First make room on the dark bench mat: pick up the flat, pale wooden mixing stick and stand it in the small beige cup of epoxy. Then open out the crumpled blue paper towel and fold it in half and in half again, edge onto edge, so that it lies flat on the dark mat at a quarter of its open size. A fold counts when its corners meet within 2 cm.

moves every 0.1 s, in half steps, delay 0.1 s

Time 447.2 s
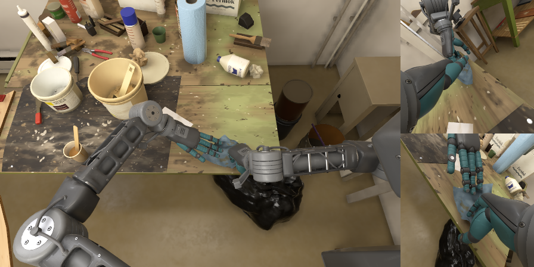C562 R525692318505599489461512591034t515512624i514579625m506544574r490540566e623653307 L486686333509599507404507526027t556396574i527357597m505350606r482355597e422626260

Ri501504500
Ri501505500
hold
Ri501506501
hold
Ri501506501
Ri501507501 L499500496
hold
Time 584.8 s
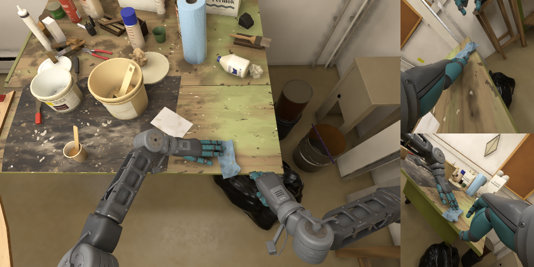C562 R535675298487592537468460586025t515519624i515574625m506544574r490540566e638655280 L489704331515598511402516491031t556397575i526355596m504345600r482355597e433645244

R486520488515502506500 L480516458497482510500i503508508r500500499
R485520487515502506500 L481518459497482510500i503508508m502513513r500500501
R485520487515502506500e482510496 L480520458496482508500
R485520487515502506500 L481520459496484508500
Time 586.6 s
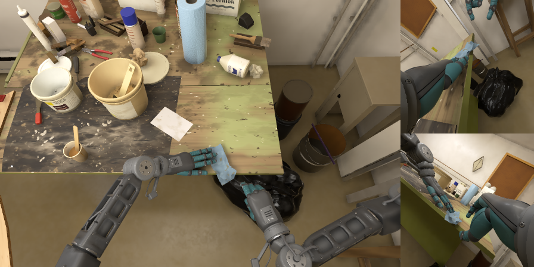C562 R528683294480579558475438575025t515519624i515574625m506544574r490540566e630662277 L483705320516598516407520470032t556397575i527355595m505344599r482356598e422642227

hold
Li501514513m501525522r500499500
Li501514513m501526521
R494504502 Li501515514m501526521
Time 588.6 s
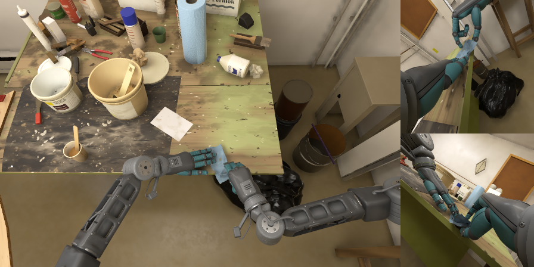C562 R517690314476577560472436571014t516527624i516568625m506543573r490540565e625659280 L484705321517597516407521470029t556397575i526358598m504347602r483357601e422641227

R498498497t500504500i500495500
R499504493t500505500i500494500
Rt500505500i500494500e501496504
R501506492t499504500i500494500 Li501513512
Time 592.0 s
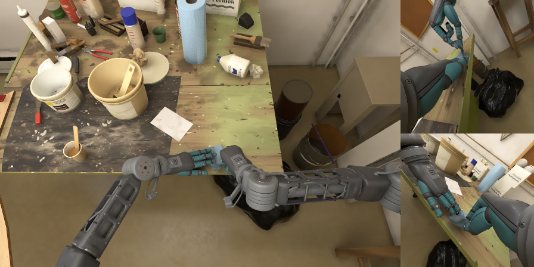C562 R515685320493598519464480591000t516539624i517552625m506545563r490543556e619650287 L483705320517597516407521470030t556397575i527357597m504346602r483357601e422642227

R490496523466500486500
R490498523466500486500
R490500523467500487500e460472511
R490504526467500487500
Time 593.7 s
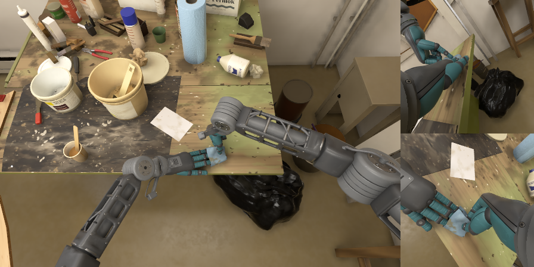C562 R510689334517588456468547582000t516539624i517552625m506545563r490543556e590633290 L483705321517597516407521470029t556397575i527357597m504346602r483357600e422641227

R499510498e497496502
R498514501e497492502
R500514503e497490502
R500516500e497492502
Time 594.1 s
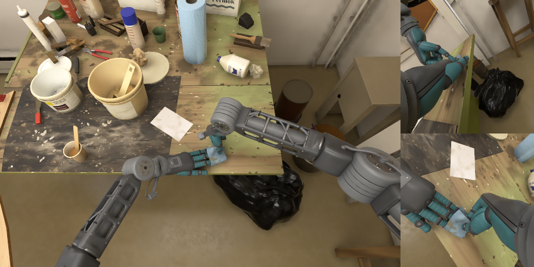C562 R510690334517588456468547582000t516539624i517552625m506545563r490543556e590632290 L483705321517597516407521470030t556397575i527357597m504346602r483357600e422642227

R499514498e498494501
R500514497e500494503 Lm501528522
R499514496e498496501 Li500510511
hold
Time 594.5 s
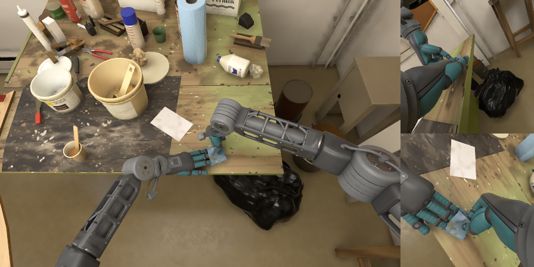C562 R510692335517588456468547582000t516539624i517552625m506545563r490543556e589631291 L483705321517597516407521470030t556397575i527357597m505346602r483357600e422641227

R502508496
Li500511511m501528522
Li500512511
hold
L492530486
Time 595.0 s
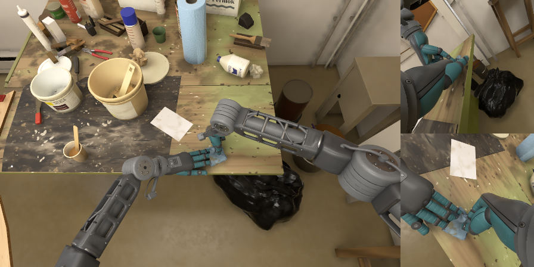C562 R510692335517588456468547582000t516539624i517552625m506545563r490543556e589630291 L483705321517597516407521470030t556397575i527357597m504346602r483357600e422642227

L496522488i501510510
L501512489
L507500492
L509492493i501507507
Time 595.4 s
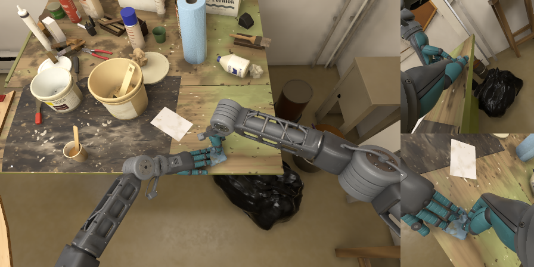C562 R510693335517588456468547582000t516539624i517552625m506545563r490543556e589630291 L484704321516598516407520470027t556397575i527359600m504349604r483357600e422641227

L508488494i501504503m501522516
L498488491m501518512r499496495
L483490488i501498497m501514510
L469494486i501496496m501508506r499496494e488478491
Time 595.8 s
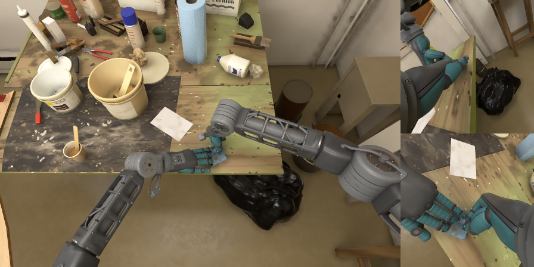C562 R510693335517588456468547582000t516539624i517552625m506545563r490543556e589630291 L485700320512598514406516469019t556397575i527366606m504359614r483358601e422640228

L459498484i500495495m501505503
L455500482i500494495m501500500r500498498
L455500482i500495496m501497498r500498497
L458494482i500497497m501496496r500499498
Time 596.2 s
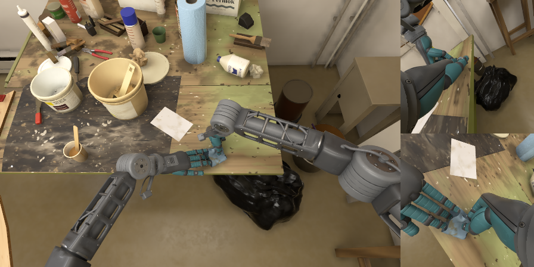C562 R510693334517588456468547582000t516539624i517552625m506545563r490543556e589630291 L478699317510599513406513469020t556397575i527360600m505362616r482356599e419636225

L462484481m500490491r500499498
L465470474m499488489r501500500
L468458469i499501500r500500501
L474452470i499501500m499495495
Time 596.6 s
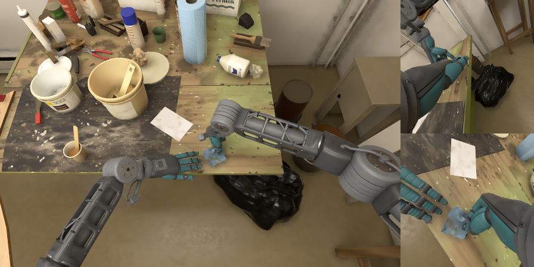C562 R510693334517588456468547582000t516539624i517552625m506545563r490543556e589630291 L469694313509599512406512469026t556396575i527360601m505350605r483354597e415630218

L479458473i500496495
L486472483
L493488491
hold
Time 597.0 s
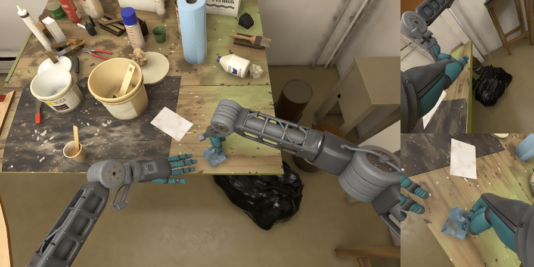C562 R510693334517588456468547582000t516539624i517552625m506545563r490543556e589630291 L465687309509599512406512469028t556396575i526360601m504347603r482355598e414625214

Li500501500
L502500499
L506500501i501497496
L527502502500494500500
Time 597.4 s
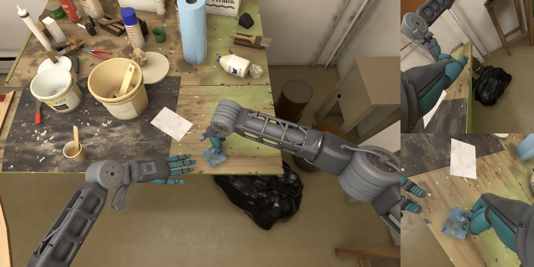C562 R510693334517588456468547582000t516539624i517552625m506545563r490543556e589630291 L465687308509599512406512469027t556396575i526362603m504347602r482355598e414625214

L551504503500486500500
L578508505500480500500i500496495
L589508507502478499500
L579516510502482499500
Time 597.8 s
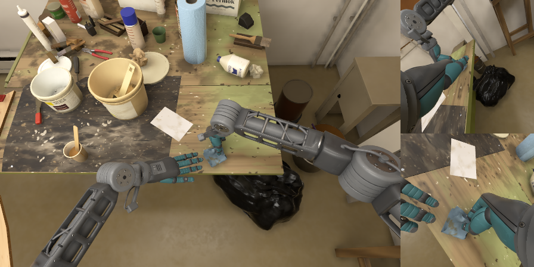C562 R510693335517588456468547582000t516539624i517552625m506545563r490543556e589630291 L474688309507599512408512462028t556396575i527360601m504347602r482355598e414626215

L555526508502488499500i500501500
L533534510i501497496
L522536506e509516518
L511534504
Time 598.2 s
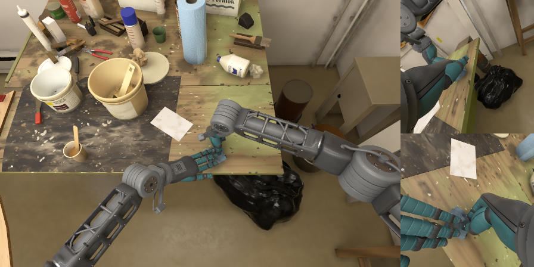C562 R510693335517588456468547582000t516539624i517552625m506545563r490543556e589630291 L486692311507599514412512453027t556396575i526361602m504347602r482355598e416631219

L501532502i500497496
L499532498
L499530498i500501500
L496530495i500497496
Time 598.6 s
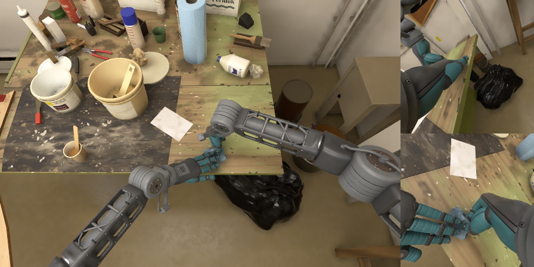C562 R510693335517588456468547582000t516539624i517552625m506545563r490543556e589630291 L487698311507599514412513454028t556396575i526359601m504347602r482355598e417633221

L491532492
L487536490498500501500r500501500
L483538488r500501500
L483538488i501499498m502505506r500501500
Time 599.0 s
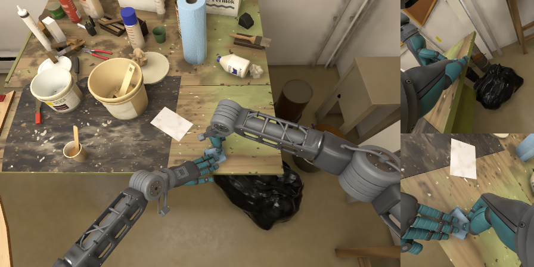C562 R510693335517588456468547582000t516539624i517552624m506545563r490543556e589630291 L486704311508598515413515454032t556396575i526356597m503342596r483354597e417635220

R502504496 L485538487m502507509r500501500
Li500504504m503509511r500501499
Li500504504m503511513r499502500
L489526486i500505504m503513514
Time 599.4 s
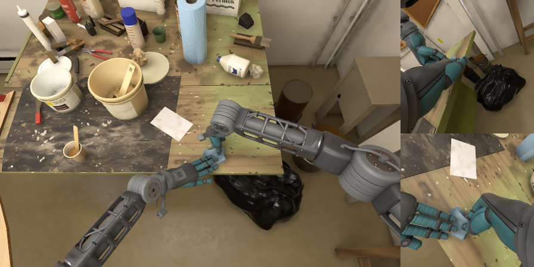C562 R510693335517588456468547582000t516538624i517552624m506545563r490543556e589630291 L485706311511598517413518454034t556396575i527353593m503341594r483353595e417636219

Li500505505m504514515r499503500
Li500506505m504516517
Li501505505m504516518
Li501506506m505517519r500503504
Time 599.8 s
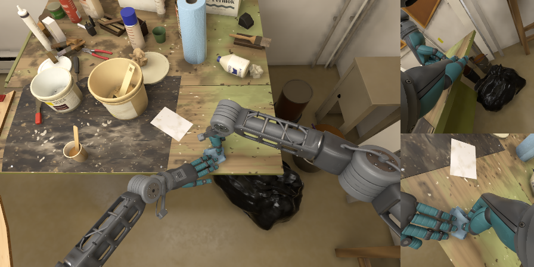C562 R510693335517588456468547582000t516538624i517552624m506545563r490543556e589630291 L485706311511598517413518454035t556396575i527352590m503340593r482353592e417636219

R502504496502500499500t501517493i503485493m500500501r500500501 Li501507507m505518520r500503505
R500502497504500502500t500510497i501493497m500500502r500498504 Li501507508m505519521r500504506
R502500499508500504500t499500499i500503500m500500506r500497507e520494510 Li500507509m505521523r500504506
R503500500511500504500t499497500i499506501m500499506r500499505 Li500507510m505523524r500505507
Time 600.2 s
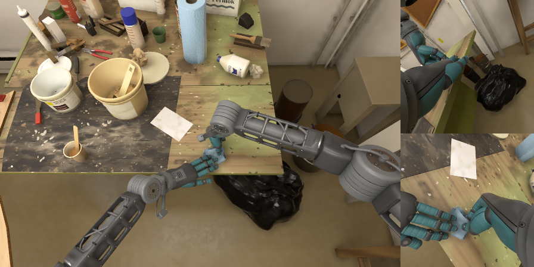C562 R510693334517589458468546583000t516538624i517552624m506545564r490543557e590631291 L485706311511598517413518453034t556396575i527354591m503341593r482353594e417636219

R501498502514500505500t499495500i499510501m500499505r500499506 Li500508510m505525525r500505507
R497498500515500506500t498495501i498510502m500500503 Lm505526525
R499498498517500509500t499495500i498513501m500500502r500499503 Lm504527524
R499498496519500508500i498511501m500500502 L489528486i499508509m504527524
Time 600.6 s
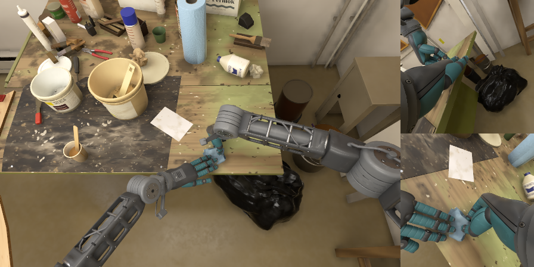C562 R510692336514593466466537587002t515534624i516557625m506544570r490540565e594630293 L485705311512598518413519454032t556396575i528355594m504343597r483355597e417636218

R499500496519500508500t500497500i498512501m500500502r500500501 Lm504528524
R498500497520500510500i498510500m500500502 Li499508509m504529524
R499500498520500510500t500496500i499510500 Li498508509m504529524
R499500496519500508500m500499501 Li498508509m504530524
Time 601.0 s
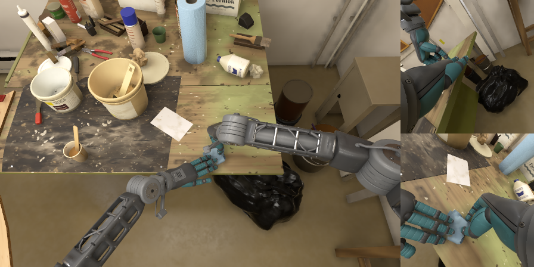C562 R509692337508597479464522591011t515530624i515568625m506544573r490540566e600631294 L485705311512597518413520454031t556396575i528356596m505344599r483356599e417636218

R498500497518500506500t500495500i501500500 Li498508509m504530524r499501502
R498500497518500506500i501495500 Lm504530524
R499498498518500506500t501496500i501497500e515496503 Lr499501501
R498498497516500508500t500497500 Lr500499499
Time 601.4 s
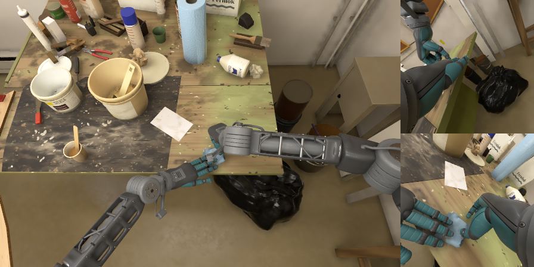C562 R509691337503600492464508593018t515525624i515573625m506543574r490540566e605631294 L485705311513597519414520454030t556396575i527356597m505345600r482356600e417636218

R499498498517500509500t500496500i500502500 Lr500500499
R500500497518500506500 Li498508508r500498498
R499502496516500508500 Lr500498497
R498506497513500507500 Lr500499499
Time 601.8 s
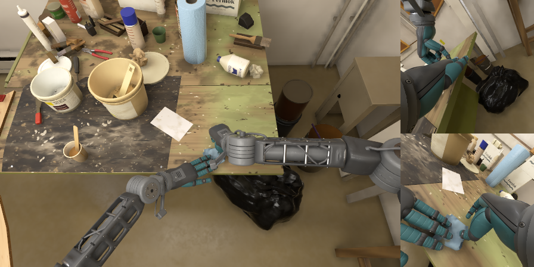C562 R509691338498600505463495593022t515521624i515573625m506543574r490540566e608631295 L485705311513597519414520454030t556396575i527357597m505345600r482356599e417635218

R497512500509500505500 Li497508508m503529524r500499498
R495512504507500502500 Lr500499498
R495512506
R495510509t501502500 Lr500498497
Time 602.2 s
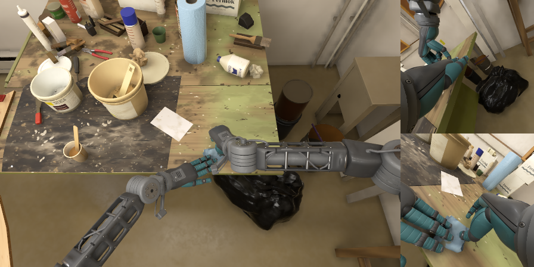C562 R508691339495599512464487592025t514519624i515573625m506543574r490540566e609633294 L485705311513597519414520454030t556396575i527357597m505345600r482356599e417635218

R496510511t502504500 Lm503530524
R494510512t502506500 Lr500497496
R495510514t502509500 Li498507507r500497495
R496510511t502511500 Lr500496494
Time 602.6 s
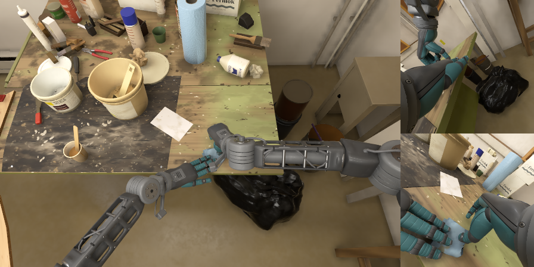C562 R507692341495599512464487592030t514513625i515573625m506543574r490540566e607633294 L485705311513597519414521454030t556396575i527357597m504345600r482357600e417635218

R497510510t502513499 Lr500496494
Rt501516499 Lr500496493
Rt501517498 Lr500498496
Rt500518498 Lm506531524r500499498
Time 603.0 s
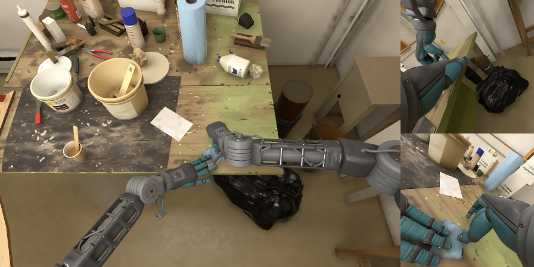C562 R506692343495599512463487592031t516512625i515573625m506543574r490540566e606633294 L485705311513597519414521454030t556396575i527357597m503345600r483355598e417635218

Rt500519498
R504510505t499519497 Lr500499498
Rt499519497
Lm507530523r499498496
Rt498519497 Lm508530523r499497496
Lr499497495
R505506506t497519496 Lm509530523r499497494
R505498506t497519496 Lr499498495
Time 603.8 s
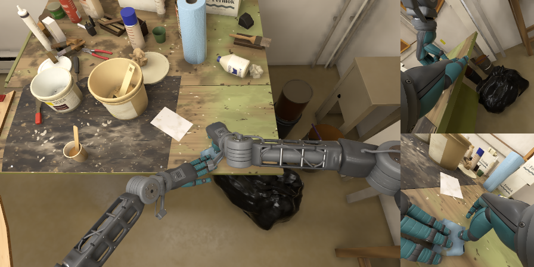C562 R506692342495599511463487592025t517518625i515573625m506543574r490540566e606633294 L485705311513597519414520453030t556396575i527357597m502345600r482356599e417635218

R504490505t497517496e501488504 Lr499497494
R504480502 Lm510530523r500498496
R508476497t496514496 Lr500501501
R512478486t495512497 Li497506507r501502504
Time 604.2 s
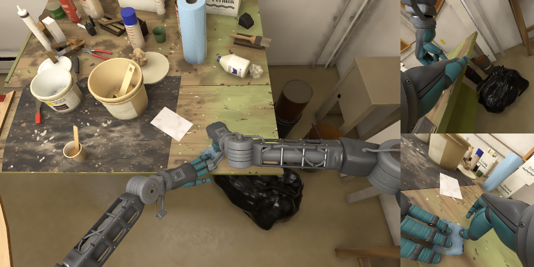C562 R506690342494599512464487592019t517524624i515573625m506543574r490540566e606631295 L485705311513597519414521453030t556396575i527357597m503346601r482353593e417635218

R511484471t500494501
R510494464t502486503 Li495506506m509530523
R511504469t502487503 Li495505506
R508514474
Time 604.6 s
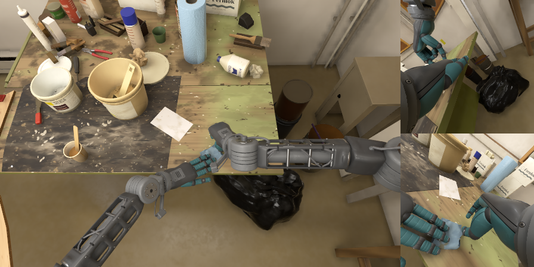C562 R508686338494599513464486592018t515526623i515573625m506543574r490540566e611631295 L485705312513597519414521453030t556396575i528357597m504346601r483355597e417635218

R504522482 Li495505505
R503526490t500498500 Li495506506
R501526494t500499500 Li495505505
R500524497 Li495505505
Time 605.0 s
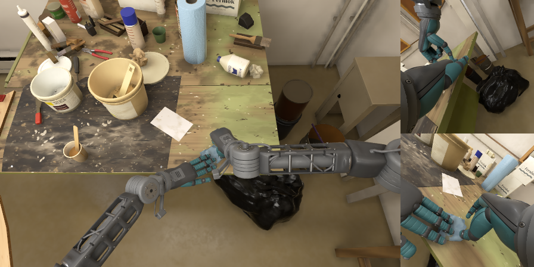C562 R509689335494599513464486592022t515521624i515573625m506543574r490540566e611632295 L485705312513597519414521453029t556396575i527357598m504346601r483355597e417635218

R501524494 Li495505504
R501522494 Li495505504
R501520494t502499500 Li495505503
Re497500500 Li495504503
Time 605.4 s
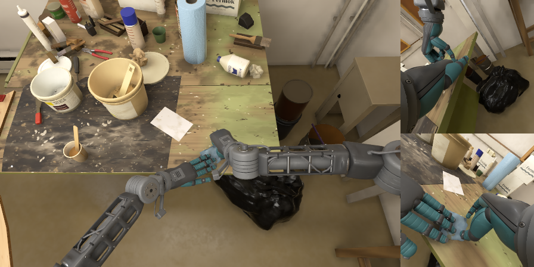C562 R509692336495599513464486592022t513521624i515573625m506543574r490540566e611634294 L485705312513597519414521454029t556396575i527357598m504346602r483355597e417635218

Rt503499501 Li496503502
Li496504502
R502516493 Li496505503
Rt504499501 Lm509530523
